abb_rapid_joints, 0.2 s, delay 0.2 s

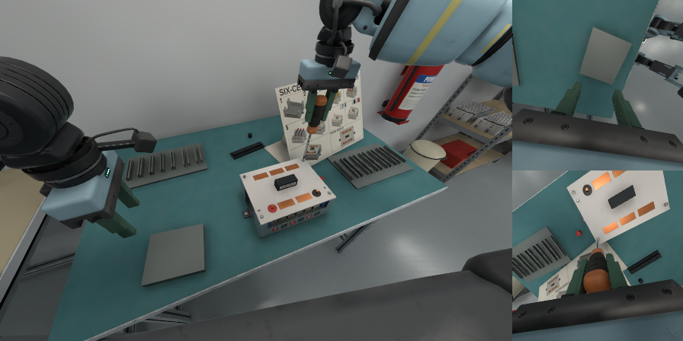R joints 138 35 -98 81 -72 99 48, 558 -223 253, -2 -1 -100, 4 100 -1, 29. L joints 123 50 -79 128 105 -100 2, 372 195 193, -1 0 -100, -98 -21 1, 52. Torso joints 420. Base. Head -9 47. Camera 186 -12 477, 67 -10 -73, -15 -99 0
T_ROB_R: MoveAbsJ [137.8,35.0,-98.1,80.6,-72.1,98.9,48.1], vmax, fine, tool0;
T_ROB_R: g_MoveTo 28.9;
T_ROB_L: MoveAbsJ [123.1,49.7,-79.3,128.4,105.1,-100.0,2.5], vmax, fine, tool0;
T_ROB_L: g_MoveTo 52.3;
Set_torso [420.0];
Set_base [0.0,0.0,0.0];
Set_head [-8.7,47.0];

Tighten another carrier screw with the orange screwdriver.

T_ROB_R: MoveAbsJ [135.5,35.3,-94.1,80.6,-74.9,101.2,-4.2], vmax, fine, tool0;
T_ROB_R: g_MoveTo 0.0;
T_ROB_L: MoveAbsJ [123.2,49.7,-79.2,128.4,105.1,-100.0,2.5], vmax, fine, tool0;
Set_base [0.0,0.1,0.0];
